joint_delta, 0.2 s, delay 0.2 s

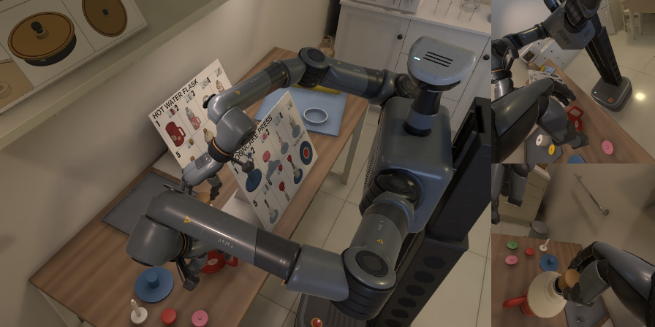R joints 110 13 -77 58 -92 62 -144, 524 272 288, 0 0 -100, 79 61 0, 31, tips 16 20 123, 26 69 124, 6 68 124, -14 43 56. L joints 101 104 -91 88 145 -108 -100, 425 452 306, 0 0 -100, 38 92 0, 71, tips 17 -3 124, 28 -90 125, 6 -90 124, -13 -40 67. Torso joints 618. Base. Camera 212 836 1055, 23 -67 -71, -95 -33 0

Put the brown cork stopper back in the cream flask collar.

R493501493510493492509485t503523494i499487496m500492497r500500501 Lt500500500i500500500m500500500r500500500 B500500500
